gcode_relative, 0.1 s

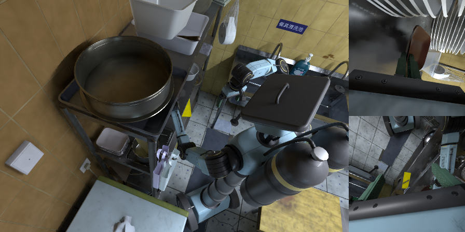R 292 11 393, 0 0 -100, 0 100 0, 110. L 670 152 50, 77 -30 -56, 44 -39 81, 6. Camera -154 595 1222, 47 -28 -83, -42 -91 7

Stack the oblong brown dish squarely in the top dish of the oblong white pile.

T2 G91 G1 X0.1 Y0.3 Z1.9 A-0.2 B-0.1 C0.0 S0.0
